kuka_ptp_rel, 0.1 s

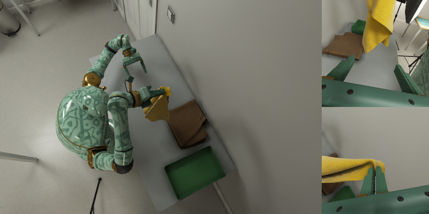R joints 166 19 -73 75 -129 108 -69, 511 -53 1402, 89 24 -38, 40 -3 92, 5. L joints 83 61 -11 123 152 -98 24, 432 199 1123, 26 -84 -47, -96 -29 -1, 90. Torso joints 151. Base. Camera 391 -391 2224, 12 31 -94, 98 -19 6

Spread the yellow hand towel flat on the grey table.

R: GRIP(4.1)
